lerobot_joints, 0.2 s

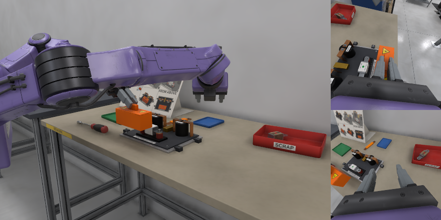R joints 122 48 53 67 -6 -59 137, 695 -270 206, 50 65 -57, 80 -60 0, 58. L joints 127 34 57 106 140 26 -41, 522 -38 164, 24 -77 -59, -95 -30 0, 13. Torso joints 674. Base. Camera 189 -936 381, 45 86 -25, 88 -47 -2
{"right_j1.pos": 121.8, "right_j2.pos": 48.3, "right_j3.pos": 53.5, "right_j4.pos": 67.1, "right_j5.pos": -6.4, "right_j6.pos": -58.6, "right_j7.pos": 136.9, "right_grip.pos": 61, "left_j1.pos": 127.1, "left_j2.pos": 33.8, "left_j3.pos": 56.8, "left_j4.pos": 106.0, "left_j5.pos": 139.5, "left_j6.pos": 26.3, "left_j7.pos": -41.5, "left_grip.pos": 14, "t1.pos": 674.5, "forward.pos": 0.0, "left.pos": 0.0, "turn_left.pos": 0.0}

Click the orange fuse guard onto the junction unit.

{"right_j1.pos": 121.8, "right_j2.pos": 48.2, "right_j3.pos": 53.5, "right_j4.pos": 67.0, "right_j5.pos": -6.4, "right_j6.pos": -58.7, "right_j7.pos": 136.9, "right_grip.pos": 61, "left_j1.pos": 121.3, "left_j2.pos": 32.9, "left_j3.pos": 61.4, "left_j4.pos": 95.0, "left_j5.pos": 139.2, "left_j6.pos": 34.9, "left_j7.pos": -49.6, "left_grip.pos": 0, "t1.pos": 674.3, "forward.pos": 0.0, "left.pos": 0.0, "turn_left.pos": 0.0}
